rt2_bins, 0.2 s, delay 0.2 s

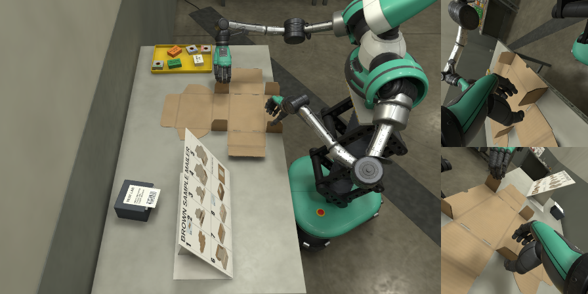R 595 -160 101, -1 1 -100, -5 100 1, 51, tips 15 13 125, 21 80 125, 4 80 125, -13 79 122, -27 81 109. L 406 94 94, 44 -2 -90, 14 99 5, 43, tips 15 -18 125, 21 -75 126, 4 -77 126, -12 -76 121, -28 -78 109. Base. Camera 618 1160 1208, 0 -63 -77, -100 0 0

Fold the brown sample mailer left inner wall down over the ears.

0 128 128 122 128 128 128 172 128 130 128 128 125 128 128 125 128 128 126 128 128 126 128 128 128 123 128 128 128 171 128 125 128 128 130 128 128 130 128 128 132 128 128 132 128 128 128 128
